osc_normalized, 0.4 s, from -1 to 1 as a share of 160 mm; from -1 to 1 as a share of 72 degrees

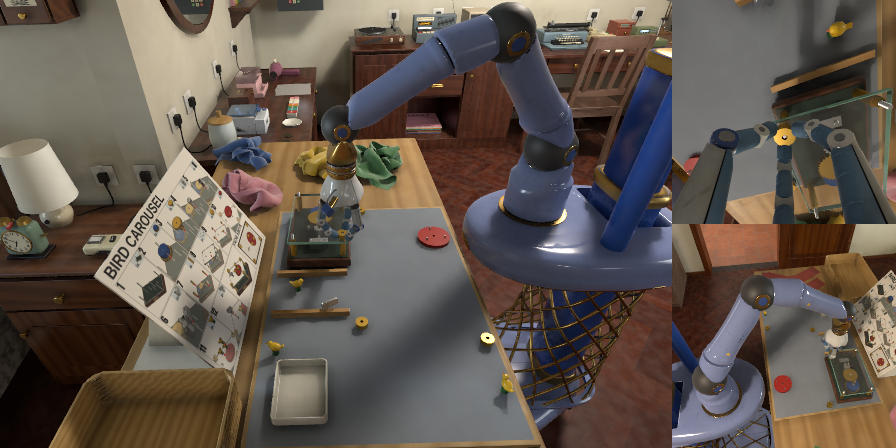R 542 118 100, 0 0 -100, 65 -76 0, 19, tips 0 -17 146, 15 9 146, -14 9 146. Base. Camera 556 849 648, 0 -81 -58, -100 2 -3

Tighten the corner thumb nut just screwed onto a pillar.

[0.002, 0.001, 0.005, 0.002, 0.002, -0.645, 0.95, 0.000, 0.000, 0.000, 0.000, 0.000, 0.000, 0.000, 0.000, 0.000, 0.000, 0.000, 0.000]
